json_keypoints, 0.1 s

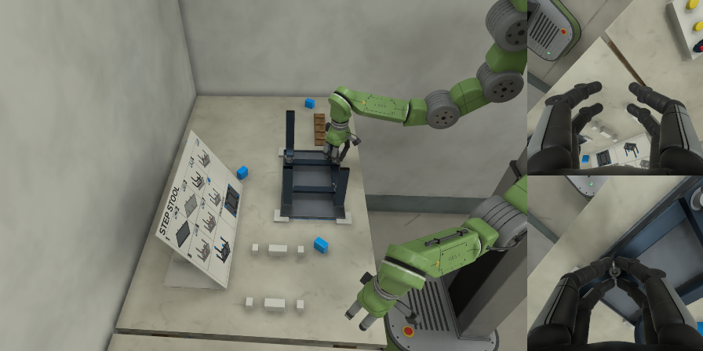R 493 -225 919, 0 0 -100, 66 75 0, 1, tips 18 -10 147, 18 7 147, -18 9 147, -18 -7 147. L 468 403 1003, 13 -11 -99, 67 74 0, 37, tips 18 26 146, 18 -27 146, -18 -26 146, -18 27 146. Base. Camera 646 819 1874, 8 -70 -71, -100 -7 -4
{"right": {"points": [492.4, -225.2, 1039.4, 485.6, -233.0, 919.4, 499.5, -217.1, 919.5], "thumb": [18.3, -10.1, 146.8], "index": [18.4, 7.0, 147.1], "middle": [-18.4, 9.0, 147.5], "ring": [-18.4, -7.4, 147.4]}, "left": {"points": [452.3, 416.3, 1121.3, 486.7, 424.0, 1003.1, 448.5, 381.5, 1003.1], "thumb": [18.4, 26.5, 146.2], "index": [18.4, -26.6, 146.0], "middle": [-18.4, -26.3, 146.1], "ring": [-18.4, 26.7, 146.4]}, "base": [0.0, 0.0, 0.000]}

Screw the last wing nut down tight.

{"right": {"points": [491.5, -224.9, 1038.9, 483.5, -230.7, 918.9, 499.7, -219.0, 918.9], "thumb": [18.3, 11.9, 134.8], "index": [18.4, -20.0, 130.1], "middle": [-18.4, -21.0, 129.5], "ring": [-18.4, 20.6, 129.4]}, "left": {"points": [453.0, 416.3, 1121.1, 487.1, 424.0, 1002.9, 449.1, 381.7, 1002.8], "thumb": [18.4, 25.7, 146.2], "index": [18.4, -26.7, 145.9], "middle": [-18.4, -26.4, 146.0], "ring": [-18.4, 26.8, 146.3]}, "base": [-0.1, 0.0, 0.000]}
